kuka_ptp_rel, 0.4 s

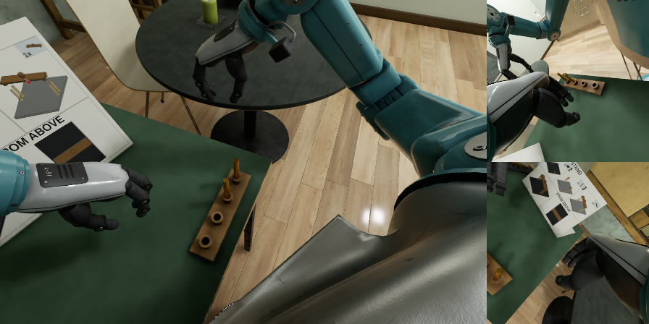R joints 52 46 -16 124 70 -97 8, 475 -228 167, 0 0 -100, 76 65 0, 30, tips 15 25 124, 21 69 126, 4 70 125. L joints 96 37 -81 125 92 -60 -4, 370 20 136, 0 0 -100, 3 100 0, 25, tips 15 -27 124, 21 -67 125, 4 -67 125. Torso joints 224. Base. Head -37 56. Camera 161 -43 466, 45 -34 -82, -60 -80 0

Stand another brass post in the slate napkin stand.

R: GRIP(29.8)
L: PTP_REL {A1 1.63, A2 -18.15, A3 -2.84, A4 -10.29, A5 -5.44, A6 1.24, A7 8.35}
L: GRIP(25.1)
